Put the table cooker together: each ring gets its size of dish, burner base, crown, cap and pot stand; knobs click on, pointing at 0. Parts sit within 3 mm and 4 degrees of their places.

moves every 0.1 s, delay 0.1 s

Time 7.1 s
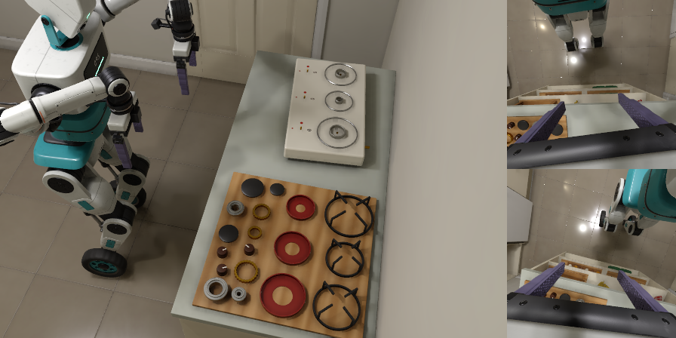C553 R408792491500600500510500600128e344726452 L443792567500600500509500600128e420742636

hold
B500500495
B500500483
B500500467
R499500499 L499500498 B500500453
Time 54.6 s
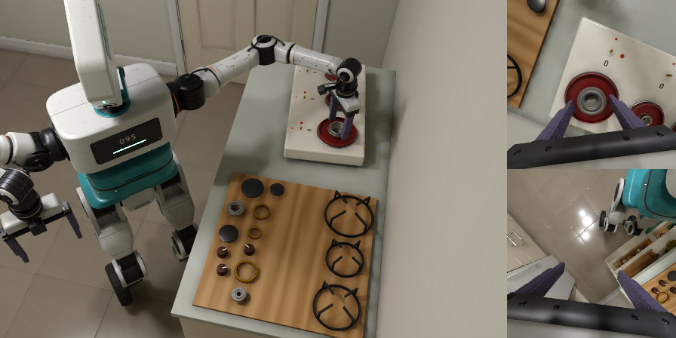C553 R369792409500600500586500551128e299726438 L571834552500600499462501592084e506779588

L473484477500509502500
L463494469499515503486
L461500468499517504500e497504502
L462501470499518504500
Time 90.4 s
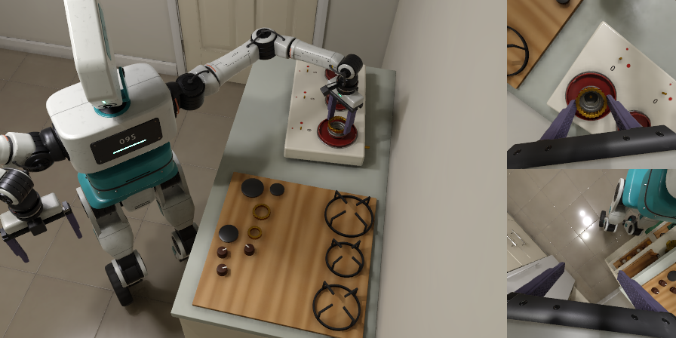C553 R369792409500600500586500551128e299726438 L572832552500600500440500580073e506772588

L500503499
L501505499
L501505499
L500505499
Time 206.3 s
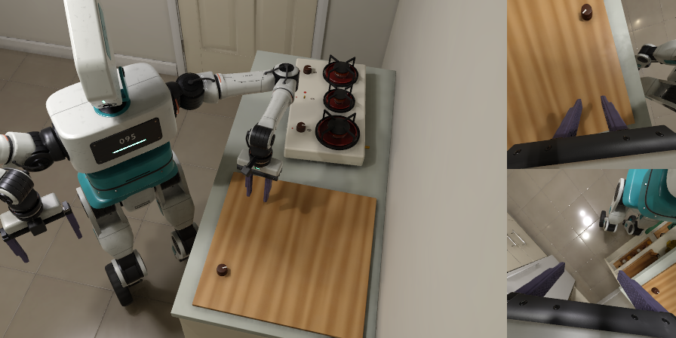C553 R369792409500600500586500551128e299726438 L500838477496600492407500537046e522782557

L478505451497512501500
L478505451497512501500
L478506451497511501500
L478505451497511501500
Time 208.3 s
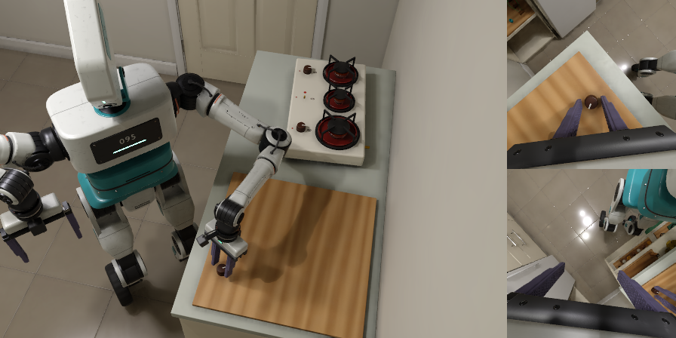C553 R369792409500600500586500551128e299726438 L474852424488598487428500569046e514795500

L500506500
L500503500
L500501500
L500501500500500500476
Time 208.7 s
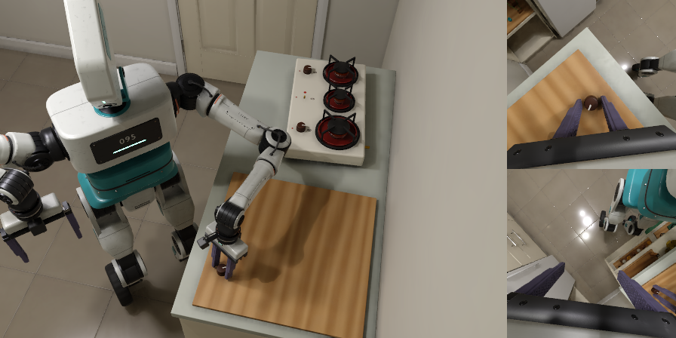C553 R369792409500600500586500551128e299726438 L474856423488598487428500569046e514796500

hold
hold
hold
hold
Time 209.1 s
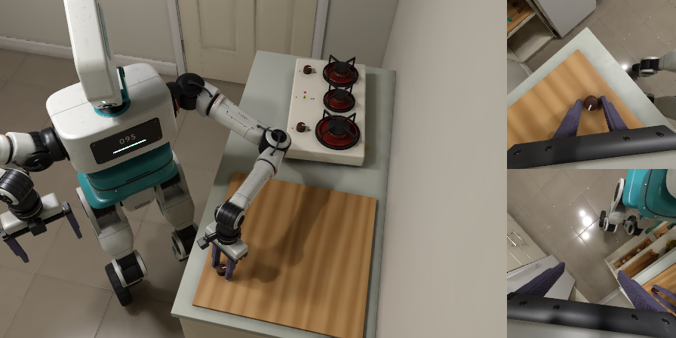C553 R369792409500600500586500551128e299726438 L474856423488598487428500569036e514796500

hold
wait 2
L501490501
L502480503
L506477514
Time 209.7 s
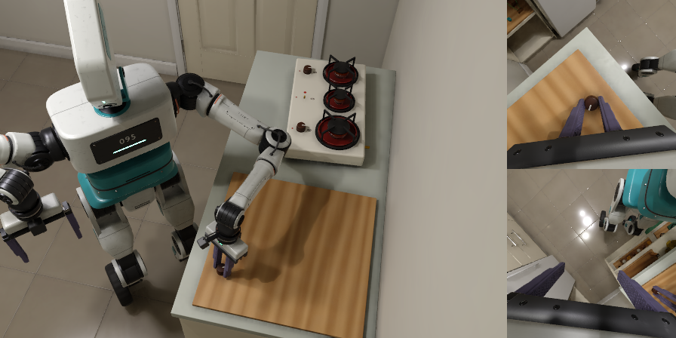C553 R369792409500600500586500551128e299726438 L474854424488598487428500569033e514796500

L511480527500501500500
L516485538500502500500
L519489546501503500500
L519492550501503501500
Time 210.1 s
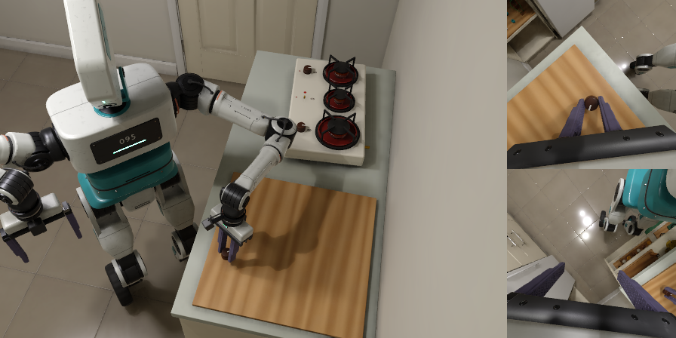C553 R369792409500600500586500551128e299726438 L479845434488598486429501570033e519792510

L519493550501503501500
L520493550501503500500
L520493550501504500500
L520493550501504500500
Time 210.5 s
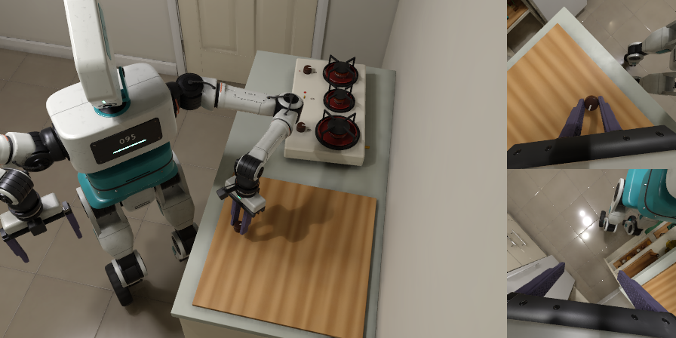C553 R369792409500600500586500551128e299726438 L488842456487598487432501573033e524789534

L520493550501504500500
L520492550501504501500
L519492550501504501500
L520492550501504500500
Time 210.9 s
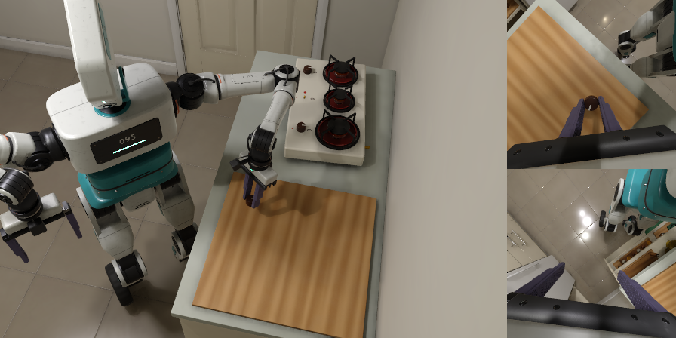C553 R369792409500600500586500551128e299726438 L497839478486598488437501577033e522782560

L520493550501504500500
L520493550501504500500
L520493550501504500500e467485542
L520493549501504500500
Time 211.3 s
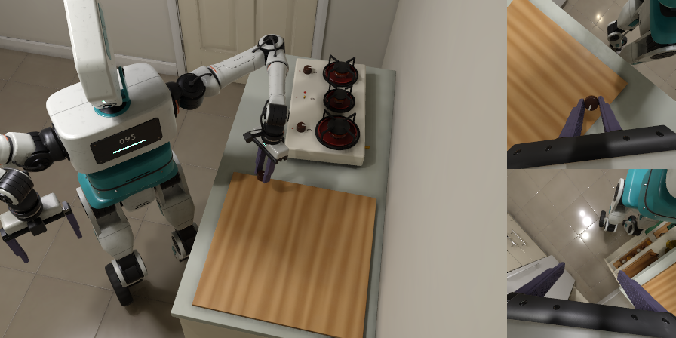C553 R369792409500600500586500551128e299726438 L506835501486598489442501581033e509772583

L520494549501504500500
L520495550501504500500
L520495550501504500500
L520495550501504500500e471496519
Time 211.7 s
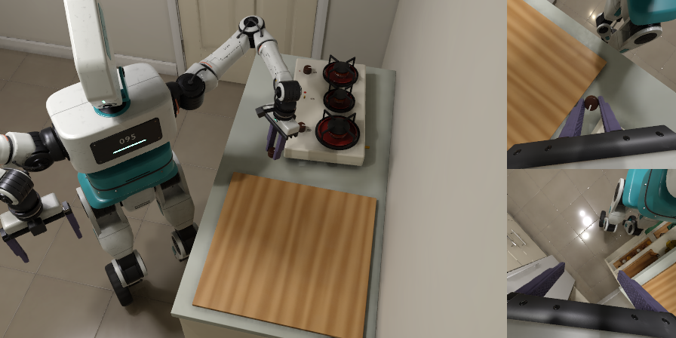C553 R369792409500600500586500551128e299726438 L514832523485598490446501584033e494767598

L520495550501504500500e475499515
L521496550501504499500e477497512
L521496550501504499500e481498509
L520497550501504500500e487500506
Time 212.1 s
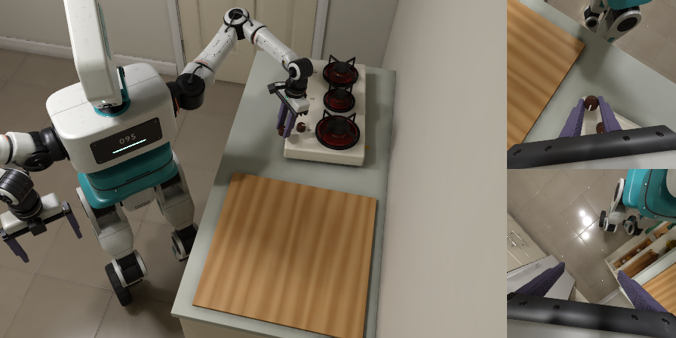C553 R369792409500600500586500551128e299726438 L522831542484598490451501587033e482765605

L520498550501503500500e489500505
L520501550501503499500e493500503
L520503550501503499500e498501501
L521504549501503499500
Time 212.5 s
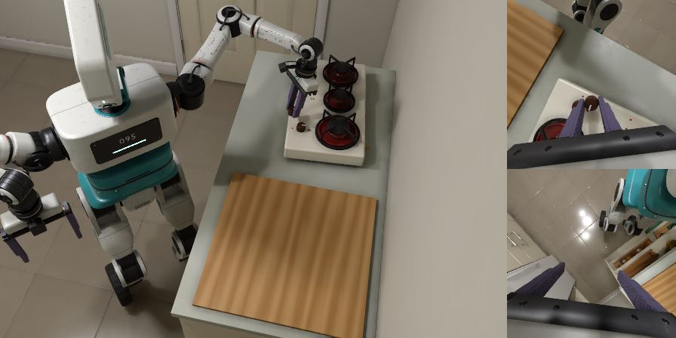C553 R369792409500600500586500551128e299726438 L532830567484598491456501590033e476765608

L521505549501503500500
L518506544501503500500
L515508535
L511511524502501499500
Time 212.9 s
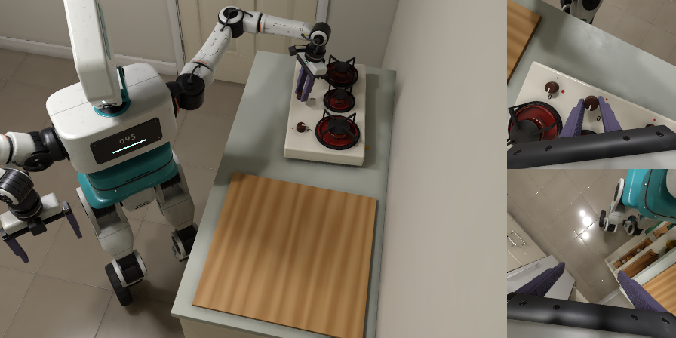C553 R369792409500600500586500551128e299726438 L540831586483598491459501591033e478766607

L507514514
L503509505
hold
L500500500
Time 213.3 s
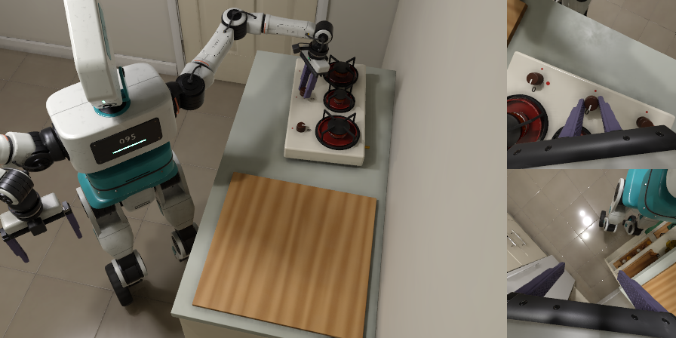C553 R369792409500600500586500551128e299726438 L544836595483598493461500592033e480767606

hold
L501501500
L501504499
L502506499
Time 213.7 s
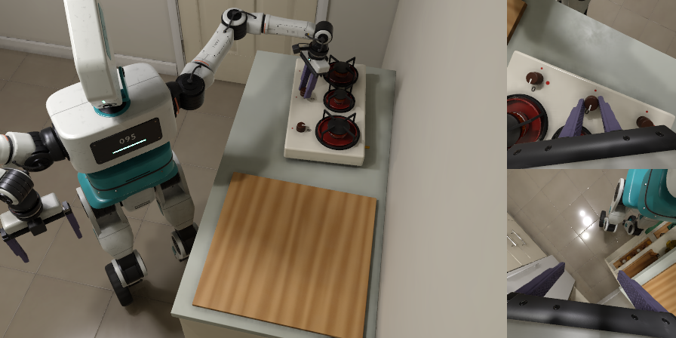C553 R369792409500600500586500551128e299726438 L544837596484598493461500592033e480767606

L501507500
L501506500
L500505500
L500506500
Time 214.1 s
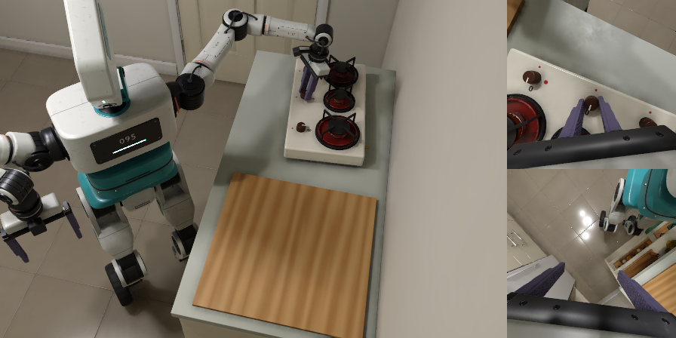C553 R369792409500600500586500551128e299726438 L545839595484598493461500592033e481768606

L500506500
L500505500e499506501
L500504500e499506501
Le500501500
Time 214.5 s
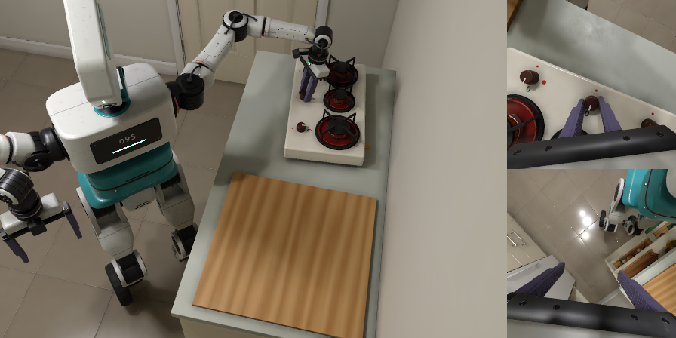C553 R369792409500600500586500551128e299726438 L544842595484598493461500592033e481769606

hold
hold
L500501500
L500499500
hold
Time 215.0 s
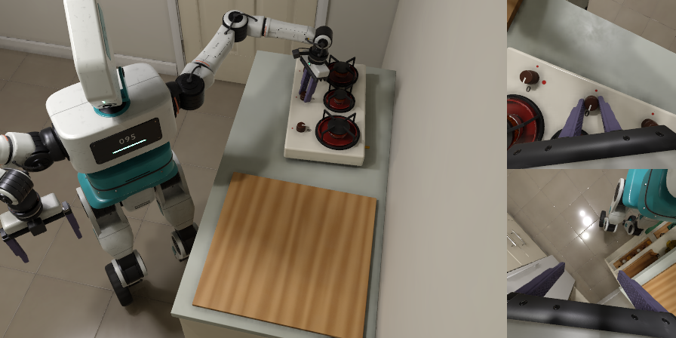C553 R369792409500600500586500551128e299726438 L544842595484598493461500592033e481769606

hold
L500499500500500500514
L500499500500500500513
hold
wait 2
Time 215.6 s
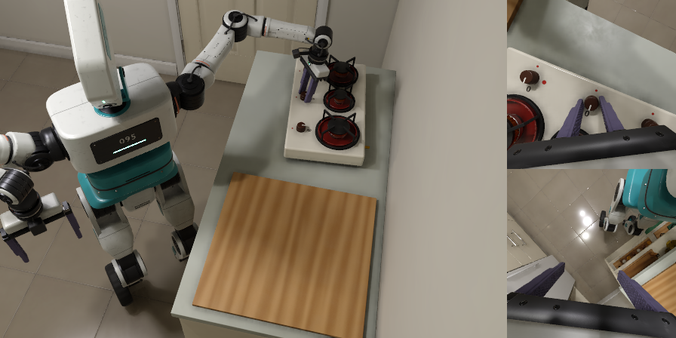C553 R369792409500600500586500551128e299726438 L544841595484598493461500592047e481769606

hold
L500499500
L500491500
L500482500
L497474498
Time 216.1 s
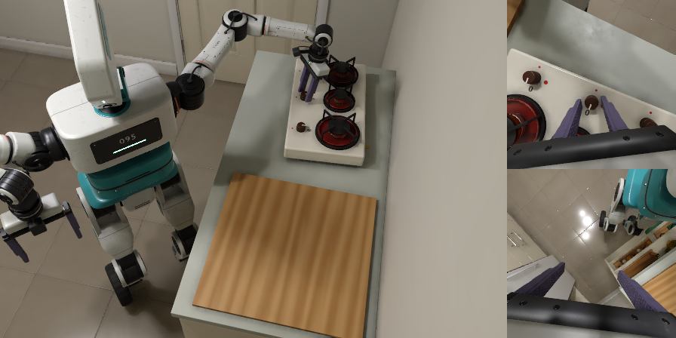C553 R369792409500600500586500551128e299726438 L544840595484598493461500592046e481768606

L493468496500500500540
L486464491500500500540e487492504
L480463488500500500540e485488504
L479466488500500500540e483479502
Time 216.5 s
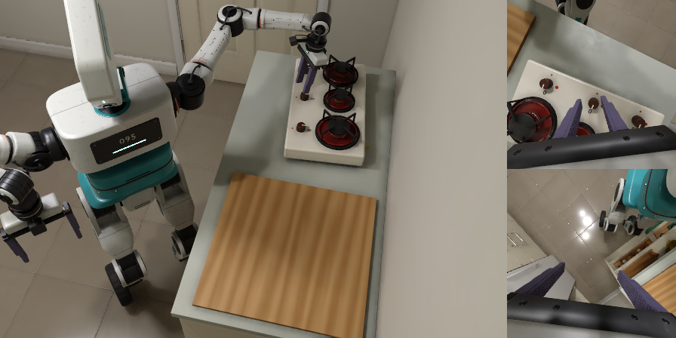C553 R369792409500600500586500551128e299726438 L541826593484599493461500592046e477764607

L481471489500500501540e486479500
L486479491499500501540e490488500
L491486494499500501534e494494500
L495493497
